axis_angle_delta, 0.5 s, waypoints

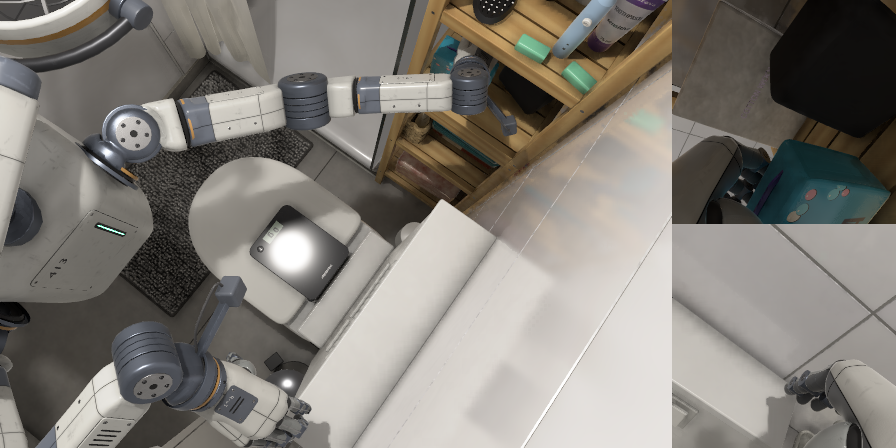R 443 22 1127, 0 0 -100, 100 0 0, 96, tips 15 -12 123, 21 106 124, 4 106 125, -13 107 122, -28 104 102. L 379 679 897, -35 12 -93, -8 -99 -11, 47, tips 17 -20 124, 20 -84 126, 3 -81 126, -13 -82 121, -27 -86 109. Camera 456 157 1840, -10 13 -99, 81 59 0

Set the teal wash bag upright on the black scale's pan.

right position: 0.0 0.0 0.1
left position: 2.0 -1.6 0.2; rotation: -0.16 0.01 -0.99 4.6; gripper: 3.2; thumb: 0.0 -2.7 -0.8; index: 0.0 0.6 0.0; middle: 0.1 1.7 -0.4; ring: 0.0 0.4 0.0; little: 0.0 0.1 0.0
